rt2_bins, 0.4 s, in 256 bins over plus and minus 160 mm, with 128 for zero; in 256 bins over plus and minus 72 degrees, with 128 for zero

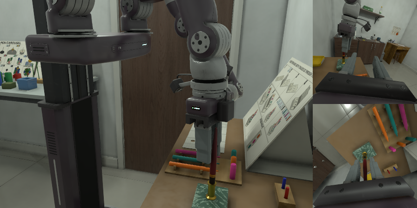R 473 -291 923, 6 -1 -100, 27 96 0, 30. L 412 -119 964, -23 -97 0, -97 23 1, 49. Camera 560 -763 1170, -38 88 -29, 92 40 0

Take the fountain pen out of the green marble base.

0 137 126 125 129 133 128 174 128 128 128 128 128 128 122
